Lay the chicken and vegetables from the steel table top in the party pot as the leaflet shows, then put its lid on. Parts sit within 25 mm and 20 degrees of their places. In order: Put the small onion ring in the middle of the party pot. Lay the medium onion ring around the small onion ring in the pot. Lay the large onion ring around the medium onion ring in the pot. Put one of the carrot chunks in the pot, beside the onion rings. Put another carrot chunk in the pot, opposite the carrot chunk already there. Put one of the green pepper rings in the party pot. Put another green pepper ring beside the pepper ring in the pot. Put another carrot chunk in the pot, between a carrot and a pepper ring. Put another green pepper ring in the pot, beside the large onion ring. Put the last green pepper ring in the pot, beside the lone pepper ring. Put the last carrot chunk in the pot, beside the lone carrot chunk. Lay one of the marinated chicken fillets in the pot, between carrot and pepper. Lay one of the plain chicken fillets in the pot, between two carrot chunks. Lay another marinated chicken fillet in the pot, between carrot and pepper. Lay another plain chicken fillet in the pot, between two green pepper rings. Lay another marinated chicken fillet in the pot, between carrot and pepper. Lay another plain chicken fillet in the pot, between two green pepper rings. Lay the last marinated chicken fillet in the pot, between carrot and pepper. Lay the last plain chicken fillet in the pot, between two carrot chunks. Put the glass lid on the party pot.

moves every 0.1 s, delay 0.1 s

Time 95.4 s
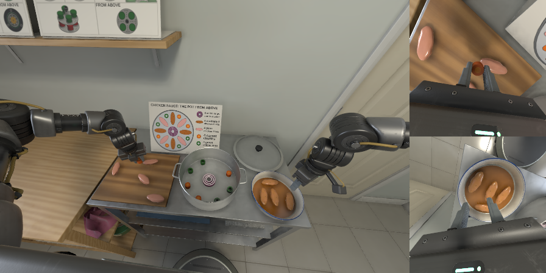C544 R593634315500600500409500459041e638539284 L413650360493598519595501532026e376551317

R502513498500518500500 L549476501500510500500
R502513498500518500500 L550476501500511500500e533483519
R502512498501519500500 L551480500499511500500e537483519
R503513498500519500500 L552483501499511500500
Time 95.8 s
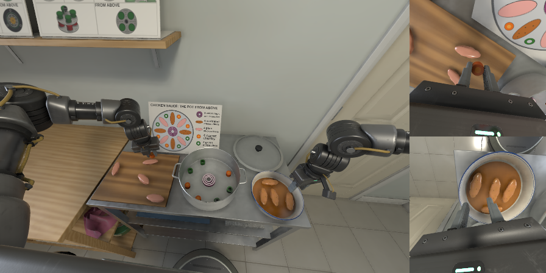C544 R594640314500600500401500486041e639543284 L434639361496598520599501517026e387544324

R504514498500518500500 L551488501500512500500
R503515499500518500500 L551490503500512500500
R503515498500518500500 L552495503500512499500
R503515498500518500500e500509500 L553499502500512499500
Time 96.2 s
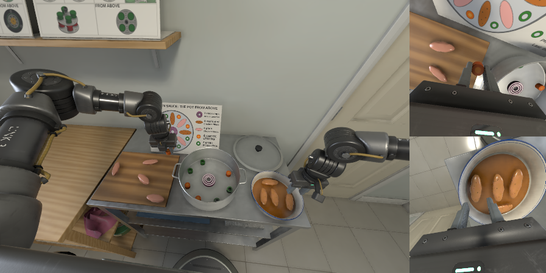C544 R595646314500600500401500514041e639548284 L456633361499598520600501500026e404540331

R503515497500515500500e500507500 L554503501500512500500e544500510
R502513499501512500500 L553505501500512500500
R501513499501507500500 L552509501501512500500
R500513499500503500500 L550515500501512499500
